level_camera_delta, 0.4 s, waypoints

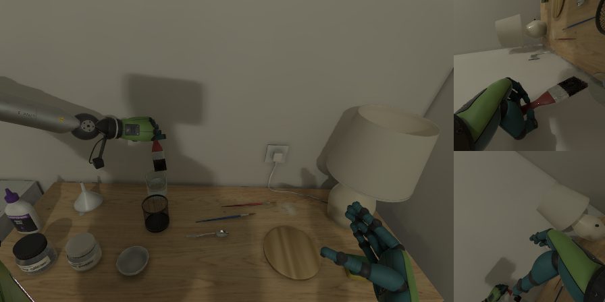R 227 312 250, -72 -17 67, 69 -14 71, 96, tips 15 -12 123, 21 106 124, 4 106 125, -13 107 122, -28 104 102. L -213 413 685, 23 51 83, -97 16 17, 6, tips 18 -32 106, 18 -61 109, 6 -45 63, -10 -43 56, -22 -42 51. Camera 662, 4 55 83, 100 -8 0

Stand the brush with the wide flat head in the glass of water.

R500500500 L486497501507507504494t499495497i502510494m500500501r500500500l500500500
